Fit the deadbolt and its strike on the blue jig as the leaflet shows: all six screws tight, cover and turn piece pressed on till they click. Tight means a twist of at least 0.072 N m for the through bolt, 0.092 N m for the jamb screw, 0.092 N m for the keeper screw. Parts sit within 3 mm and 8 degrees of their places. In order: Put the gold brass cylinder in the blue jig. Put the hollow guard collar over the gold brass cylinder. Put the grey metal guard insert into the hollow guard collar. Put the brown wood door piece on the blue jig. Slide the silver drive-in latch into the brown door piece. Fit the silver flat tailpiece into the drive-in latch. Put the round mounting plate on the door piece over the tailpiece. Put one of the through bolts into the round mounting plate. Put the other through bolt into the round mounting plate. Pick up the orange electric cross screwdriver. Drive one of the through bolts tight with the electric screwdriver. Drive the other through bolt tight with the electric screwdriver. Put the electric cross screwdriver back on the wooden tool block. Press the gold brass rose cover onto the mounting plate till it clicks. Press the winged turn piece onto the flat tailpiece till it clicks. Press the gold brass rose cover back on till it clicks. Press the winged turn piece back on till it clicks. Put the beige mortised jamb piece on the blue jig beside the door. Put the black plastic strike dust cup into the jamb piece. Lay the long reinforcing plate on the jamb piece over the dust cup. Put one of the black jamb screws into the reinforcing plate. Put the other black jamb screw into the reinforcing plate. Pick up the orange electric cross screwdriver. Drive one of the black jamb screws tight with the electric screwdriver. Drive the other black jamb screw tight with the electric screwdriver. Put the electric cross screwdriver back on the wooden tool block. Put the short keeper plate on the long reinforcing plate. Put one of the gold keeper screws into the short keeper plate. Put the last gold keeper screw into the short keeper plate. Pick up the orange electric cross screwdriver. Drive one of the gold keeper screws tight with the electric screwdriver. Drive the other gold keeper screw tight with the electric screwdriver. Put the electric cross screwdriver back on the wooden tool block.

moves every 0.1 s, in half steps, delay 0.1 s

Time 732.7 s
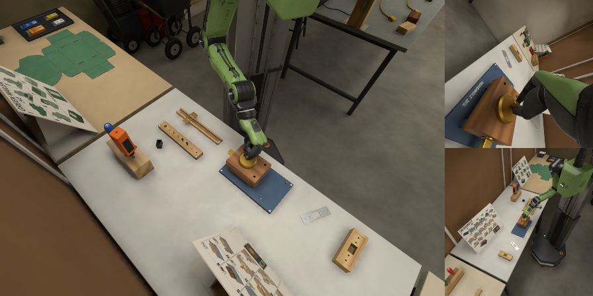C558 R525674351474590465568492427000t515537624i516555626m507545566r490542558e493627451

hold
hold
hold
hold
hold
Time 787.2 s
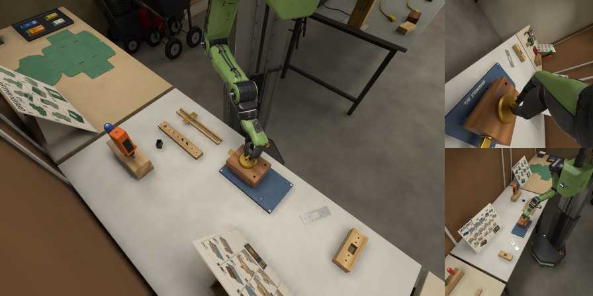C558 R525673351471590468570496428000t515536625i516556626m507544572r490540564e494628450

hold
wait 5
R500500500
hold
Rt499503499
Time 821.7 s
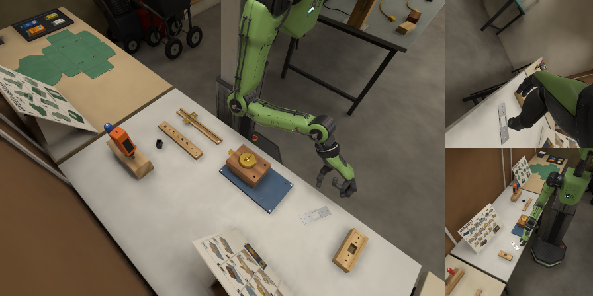C558 R593678318485590460589495455068t515506625i523589626m507589626r490540565e523649390

R530508409504516499500
R529510407504516499500
R527512407506516498500
R528514411506516498500
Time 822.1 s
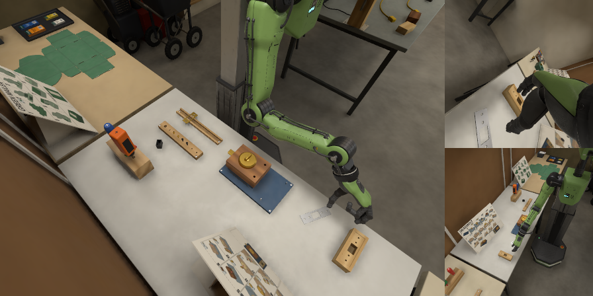C558 R599681301481591464584497446072t515503625i523590626m507590626r490540566e532647379

R527512420508516498500
R524510430508516498500
R519506441508514498500
R515506453506510498500
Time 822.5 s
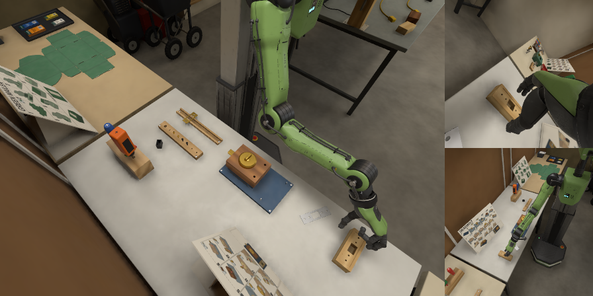C558 R605683284478594473576499436072t515503625i523590626m507590626r490540566e546638364

R509504470503508497500
R505504482
R501502491502502499500
hold
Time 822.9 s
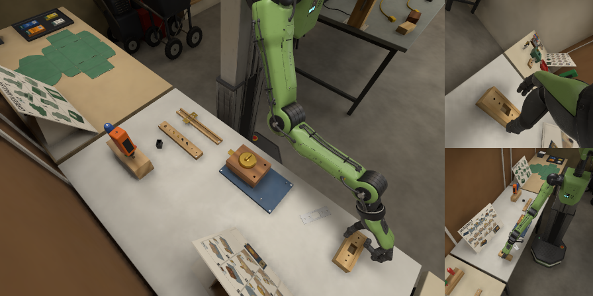C558 R606684279478595476574500433072t515503625i523590626m507590626r490540566e550635361

R500500500500500500500
hold
hold
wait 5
R497510499
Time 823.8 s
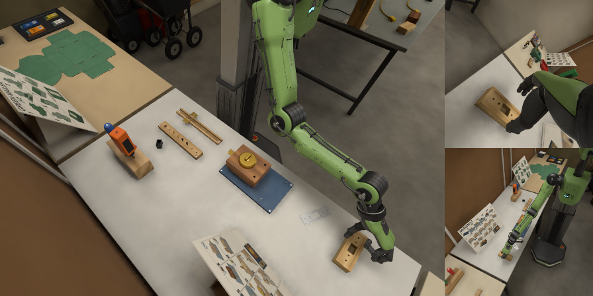C558 R606684279478595476574500433072t515503625i523590626m507590626r490540566e550634360

R497520497
R497528497
R497534499
R499538498501500497500
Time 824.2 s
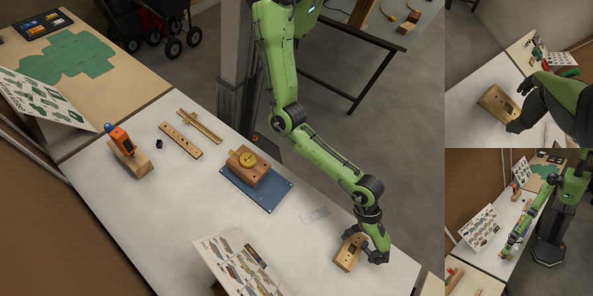C558 R606689278478595476574500433072t515503625i523590626m507590626r490540566e551634360

R500536500
R500530500
R500524500
R500514500
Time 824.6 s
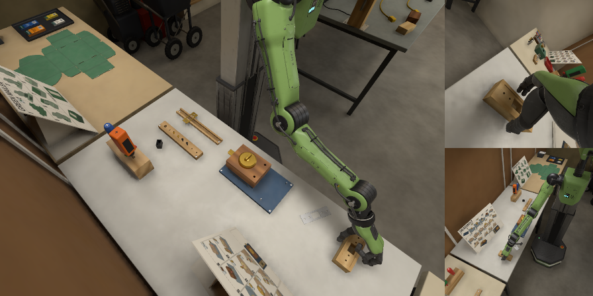C558 R605696278479595477574500433072t515503625i523590626m507590626r490540566e552634360

hold
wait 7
Rt500502500i500498500m500497500
Rt500503500i500496500m500495500
Rt500503500
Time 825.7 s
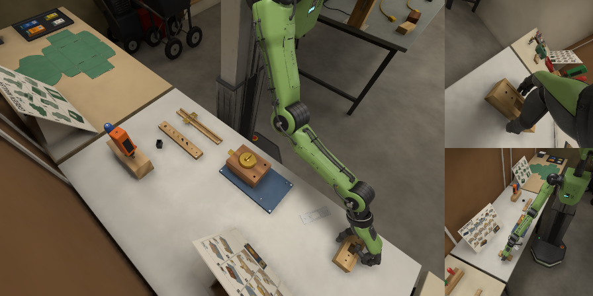C558 R605697278479595477574500433071t515504625i523590626m507590626r490540566e552633360

Rt500503500i500496500m500495500
Rt500503500i500496500m500495500
Rt500503500i500496500m500495500
Rt500503500i501496500m500495500
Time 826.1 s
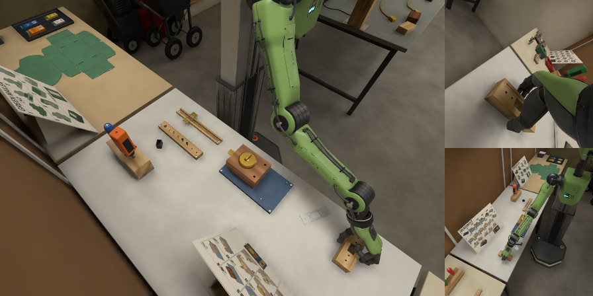C558 R605697278479595477574500433062t515507625i523585626m506583626r490540566e552633360

Rt500503500i501495500m500494500
Rt500503500i500495500m500494500
Rt500504500i500495500m500494500
Rt500504500i500495500m500500499
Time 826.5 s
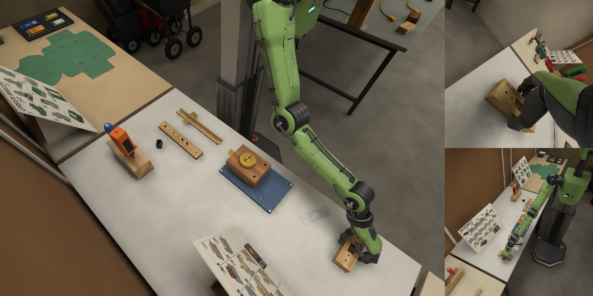C558 R605697278479595477574500433051t515511625i524578626m506576626r490540566e552633360

Rt500499500i500495500
Ri500494500
Rt500504500i500498500m500497500
Rt501515498i499496499m500493499r500500498
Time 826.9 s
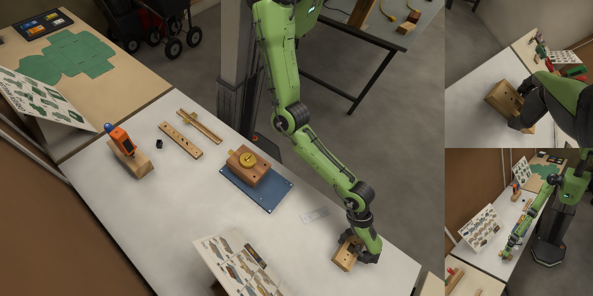C558 R605697278479595477574500433049t515510625i524573626m506576625r490540566e552633360

Rt501523496i499493498m500490498r500500497
Rt501523496i499490498m499490497
Rt501523496i499487498m499488497r500500497
Rr500500497
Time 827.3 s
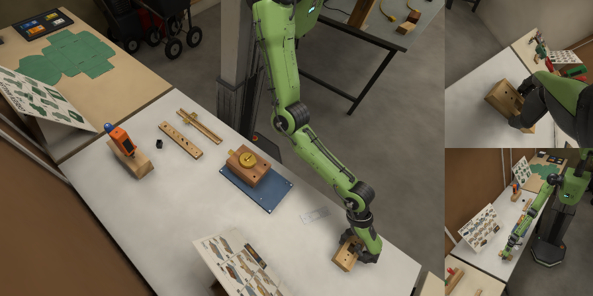C558 R605697278479595477574500433045t515514624i524574625m506574625r490540563e552633360

Ri499487497
Rr500501497
hold
hold
R500492500r500501498
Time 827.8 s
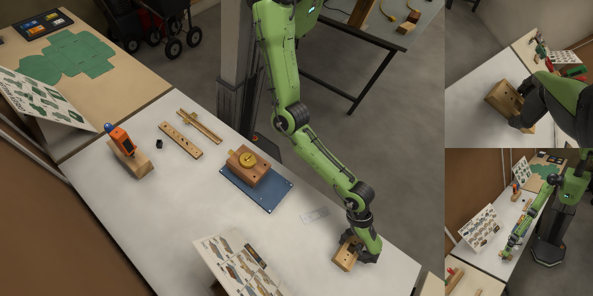C558 R605697278479595477574500433044t515514624i524573625m506573625r490541558e552633360

R500484500500502500500
R500478500
R501474502r500501499
R499472503500502500500
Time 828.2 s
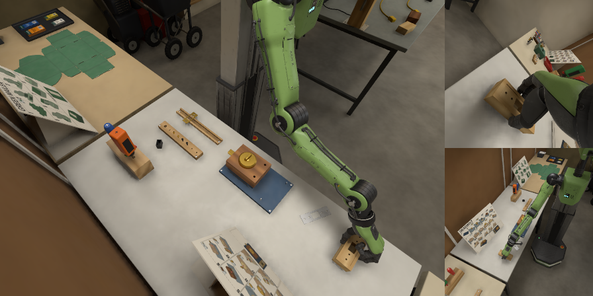C558 R605693278479595477573500432044t515514624i524573625m506573625r490542557e551634360

R497472503
R494476506500502500500
R492478509500502500500
R485478513500504500500
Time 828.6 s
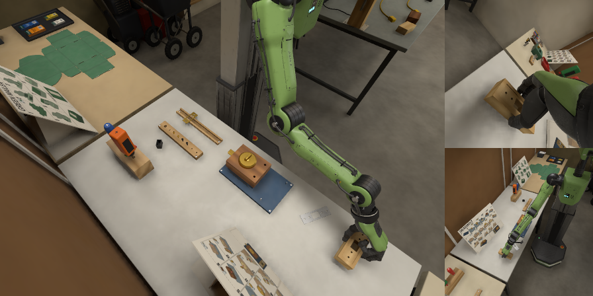C558 R605689279479595477572500431044t515514624i524573625m506573625r490543556e550635361

R480474515500504500500
R470476524501506502500
R462476531501508502500
R454482540500508500500
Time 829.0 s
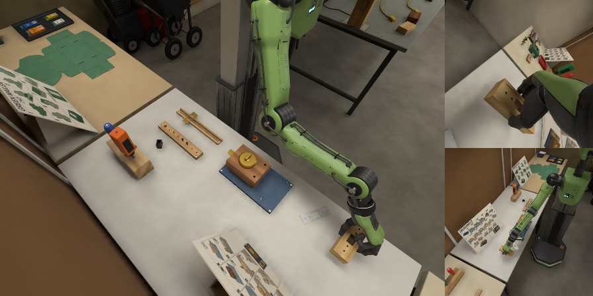C558 R599684283478595478570500428044t515514624i524573625m506573625r490543556e544638363

R449488545500508500500
R444496549500508500500
R442502550501506502500
R444504549501506502500
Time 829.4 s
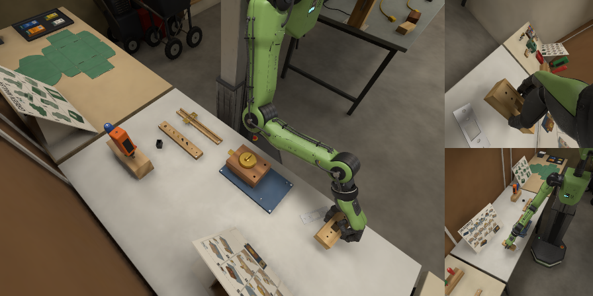C558 R587682294477595479566500425044t515514624i524573625m506573625r490543556e528643371

R446504549500506500500
R446502549500506500500
R446502549500506500500
R448502548
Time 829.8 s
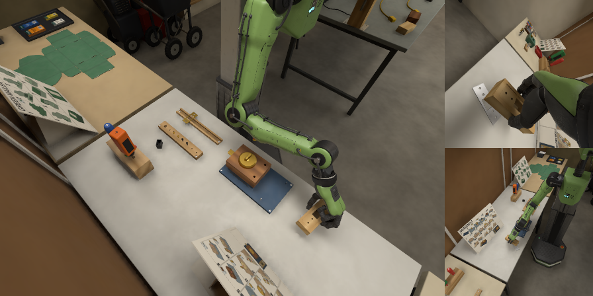C558 R575683304476595480562499422044t515514624i524573625m506573625r490543556e514644377

R449502550501504502500
R449502550
R449504550
R454506546
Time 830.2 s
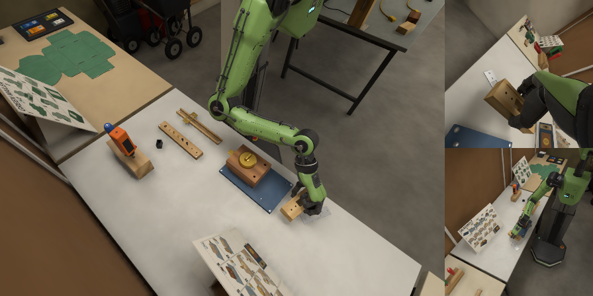C558 R564683314475595481561500421044t515514624i524573625m506573625r490543556e499641383

R460508538500498500500
R468510531
R473510527500496500500
R477510526500496500500
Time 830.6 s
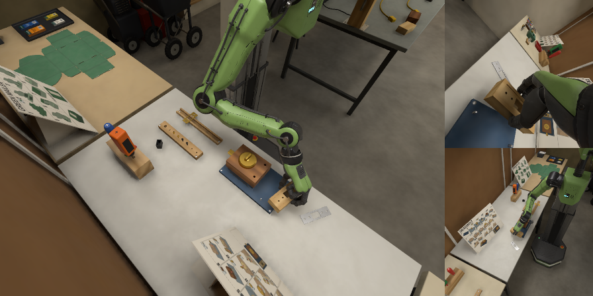C558 R557685321476595480563500422044t515514624i524573625m506573625r490543556e489637386

R476510524500494500500
R478512522501494502500
R478512522501492502500
R481512521500492500500
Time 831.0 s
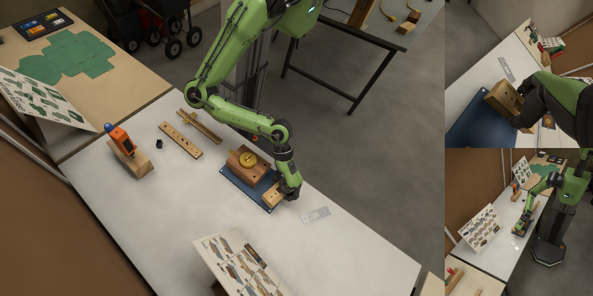C558 R552687325476595480566500424044t515514624i524573625m506573625r490543556e484634387

R485510517500494500500
R491506511500496500500
hold
hold
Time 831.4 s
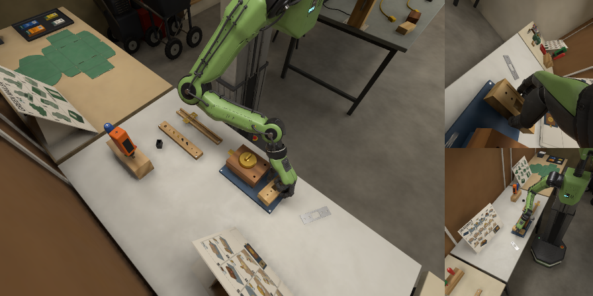C558 R550689328477595479569500427044t515514624i524573625m506573625r490543556e479631389

hold
hold
R500498500
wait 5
R501500502500498500500
R501502502500496500500
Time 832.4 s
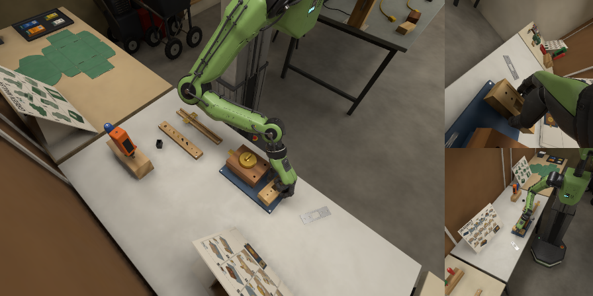C558 R550689328477595479569500427044t515514624i524573625m506573625r490543556e479631389

R501502502498496501500
R501502502498494501500
R501502502
R501504502498496501500
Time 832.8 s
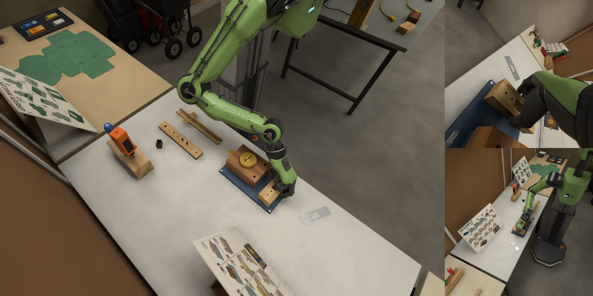C558 R550689328478595477571500430044t515514624i524573625m506573625r490543556e478631389

R501504502498496501500
R501504502498494501500
hold
R501502502500496500500
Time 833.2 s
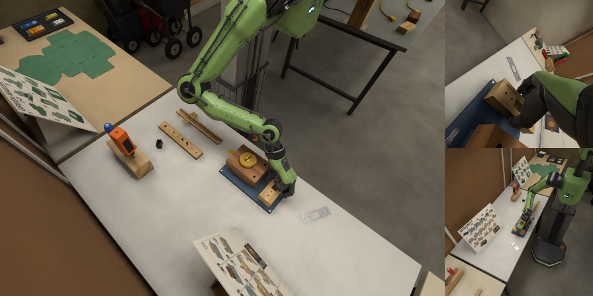C558 R550690328478594475574499432044t515514624i524573625m506573625r490543556e478631390

hold
R503500501500498500500
hold
Ri498488498m500488496
hold
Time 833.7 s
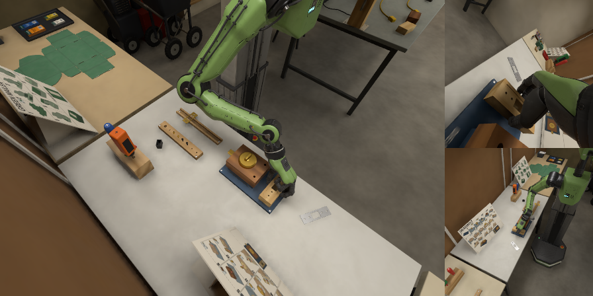C558 R550690328479594475575499433044t515514624i524573625m506573625r490543556e478631390

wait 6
R500500500
hold
R501502502
R499502503499500498500
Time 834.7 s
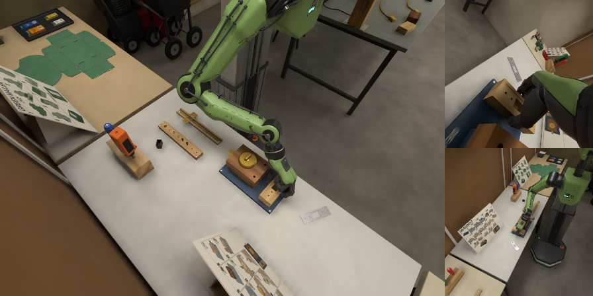C558 R550690328479594475575499433044t515514624i523573626m506573625r490543556e478631390

hold
hold
R500500500500498500500
hold
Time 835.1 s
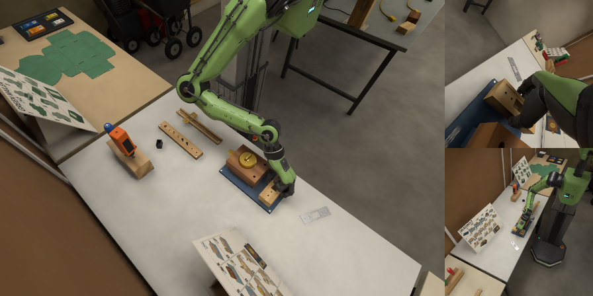C558 R550691328480595475575498434044t515514624i523573626m506573625r490543556e478630390

hold
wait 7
Rt500523496
hold
R503500501
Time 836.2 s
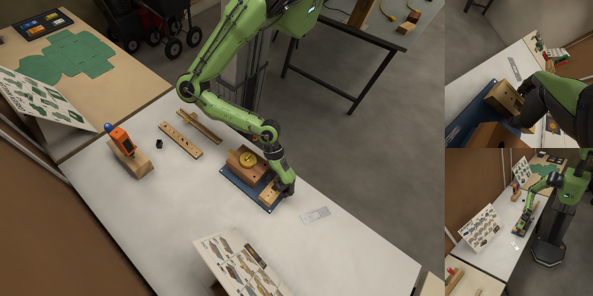C558 R550691328480594474575498434044t515514624i523573626m506573625r490543556e478630390

R503502501
R501502502
R498502501
R498504501
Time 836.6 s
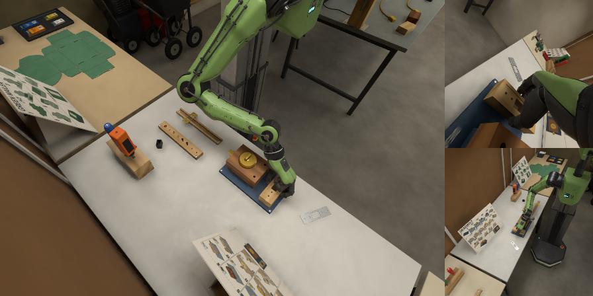C558 R550691328480595474575498434044t515514624i523573626m506573625r490543556e478631391

R500504500
R501504502
R501502502
hold
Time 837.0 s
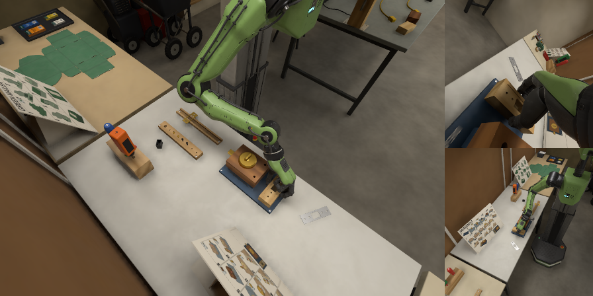C558 R550692328480595474575498434044t515514624i523573626m506573625r490543556e478631391

hold
hold
hold
hold
R501500502500500500500
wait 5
R500500500
hold
hold
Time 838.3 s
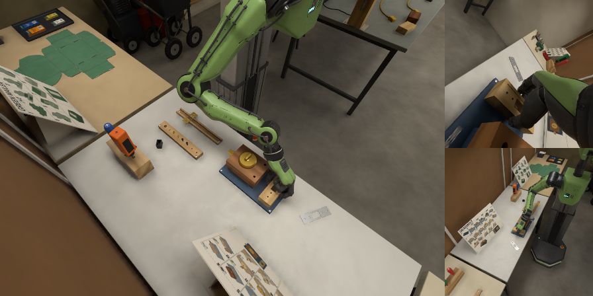C558 R550692328480595475575498434044t514514624i523573626m506573625r490543556e478631391

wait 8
R500500500500502500500
hold
Rt502523496
hold
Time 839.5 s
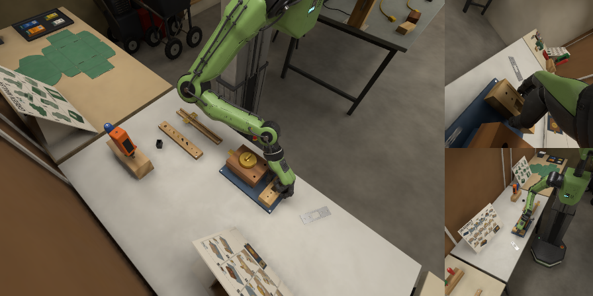C558 R550692328480595475574498433044t515514624i523573626m506573625r490543556e478631391

R501498502500500500500
hold
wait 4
R498498501
hold
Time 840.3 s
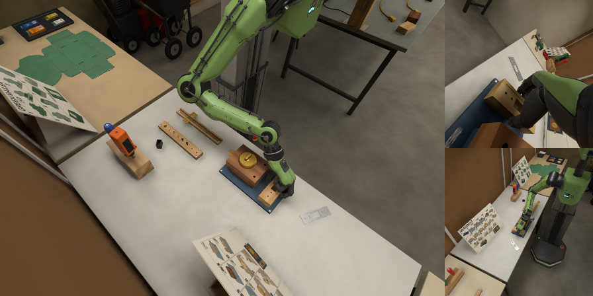C558 R550692328480595475574498433044t515514624i523573626m506573625r490543556e478631391

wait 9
R499502503
R499504503
R501504502
R501504502501502502500
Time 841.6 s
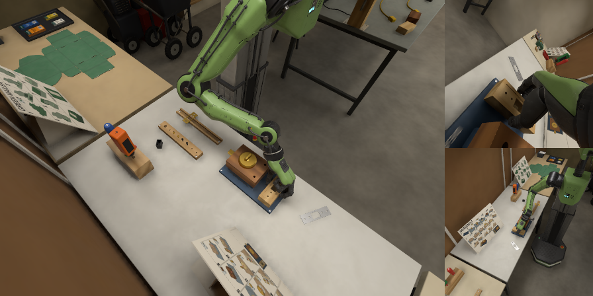C558 R550693328480595475575498433044t515514624i523574626m506573625r490543556e478631391

R501504502
R499504503
R498504501500500500500
R498504501
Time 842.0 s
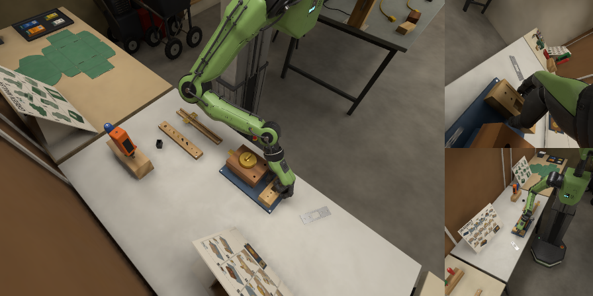C558 R550693328479595476574499433044t515514624i523574626m506573625r490543556e479632391

R499504503501500502500
hold
R499504503
R499504503
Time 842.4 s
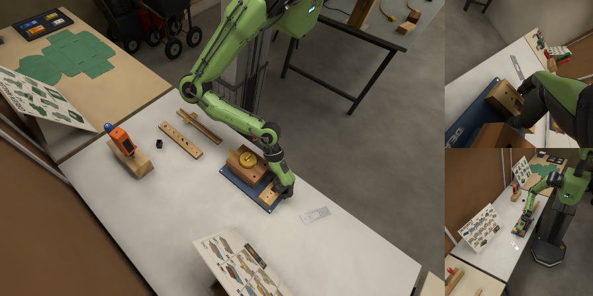C558 R550694328479595476574500433044t515514624i523574626m506573625r490543556e479632392

R499504503
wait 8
R498502501t501512499i500494499m500493498
R498500501t499500500i500499500m500499500
Rt500499500i500502500m500501500
Rt500498500i500503500m500503500
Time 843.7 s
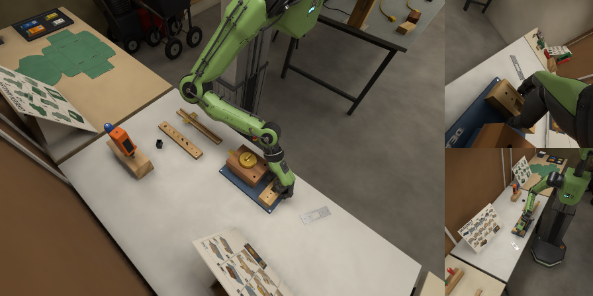C558 R550694328479595476574500433047t514513625i523575626m506574625r490543556e480632392

Rt500497500i500504500m500504500
Rt500495500i500507500m500507500r500499502
Rt500499500r500498506
Ri500503500r500497507
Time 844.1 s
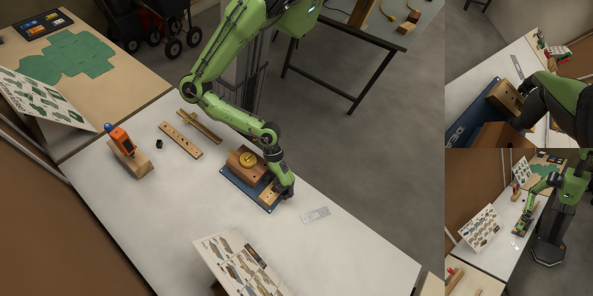C558 R550694328479595476574500433058t514509625i523582626m506582625r490542559e480632392

Rt501502500m500501500r500499506
Rr500500504
hold
Rt500501500
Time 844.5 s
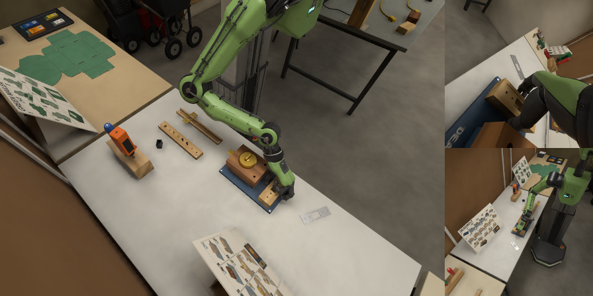C558 R550694328479595476574500433057t515511625i523582626m506582625r490541565e480632392

hold
R500492500500502500500
R503482501500504500500r500499501
R503472501500506500500
R500468500500506500500
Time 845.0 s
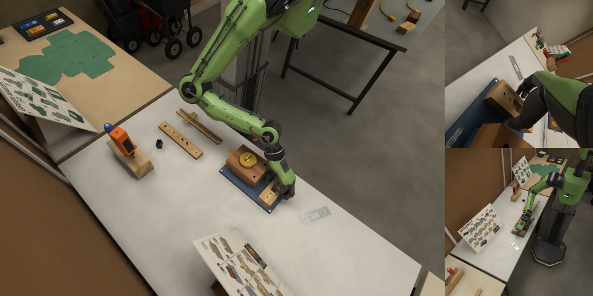C558 R550692328478595477573500432056t515511625i523582626m506582625r490540566e479632391

R500464500500508500500
R502462499500510500500
R503456497500514500500
R503450495500518500500
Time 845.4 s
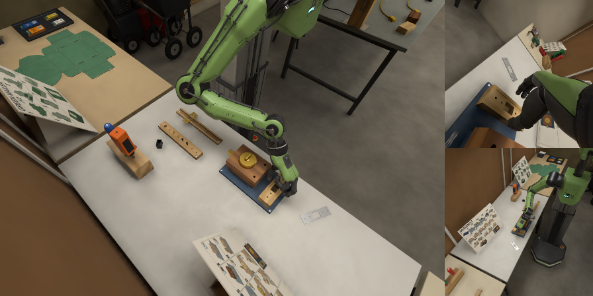C558 R550683328477595478567500426056t515511625i523582626m506582625r490540566e478629387

R504446492500522500500
R503448491501524502500
R500450487501526502500
R498454488500526500500
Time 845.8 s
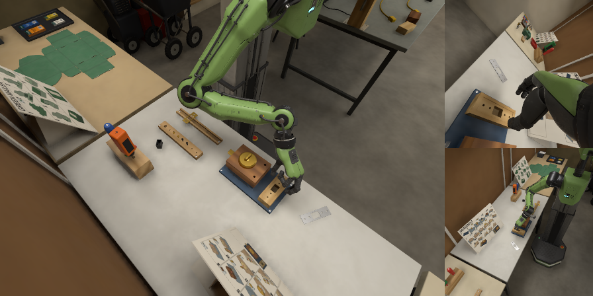C558 R550672327473595483554500416056t515511625i523582626m506582625r490540566e481630382

R498460486500524500500
R498464488500522500500
R499472492500516500500
R500482494500510500500
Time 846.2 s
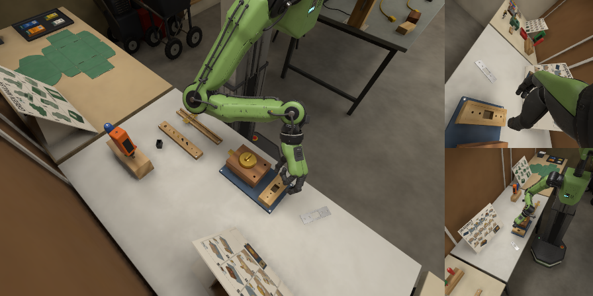C558 R550665325471595487541500409056t515511625i523582626m506582625r490540566e484631378

R499490496
R499496498501502502500
hold
R500500500500500500500
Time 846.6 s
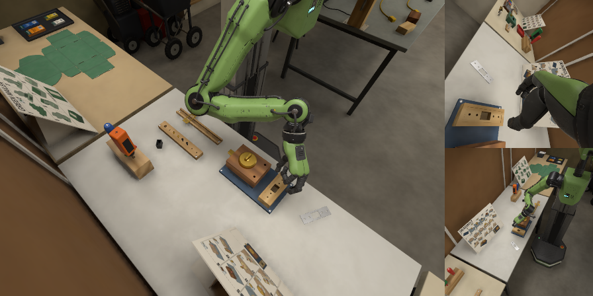C558 R550664324470595488538500407056t515511625i523582626m506582625r490540566e486632377

hold
hold
hold
B500500495
B500500485
